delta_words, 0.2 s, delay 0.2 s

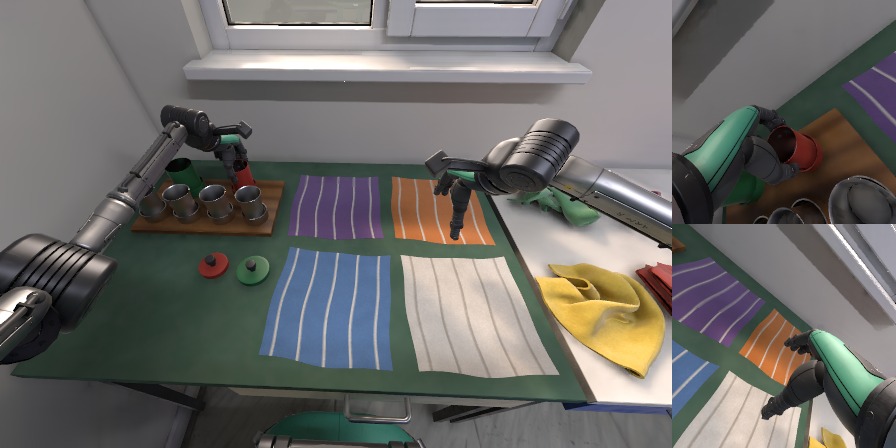R 216 367 357, 0 100 0, 4 0 100, 96, tips 15 -12 123, 21 106 124, 4 106 125, -13 107 122, -28 104 102. L -269 438 578, 0 100 0, -3 0 -100, 50, tips 15 -14 124, 24 -80 125, 6 -79 125, -10 -43 56, -22 -42 51. Base. Camera 1309, 0 75 66, 100 0 0

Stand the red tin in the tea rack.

R right 0 L near 1 tipaway 0 open 2t500502500i500499500m500499500r500500500l501501501 B500500500
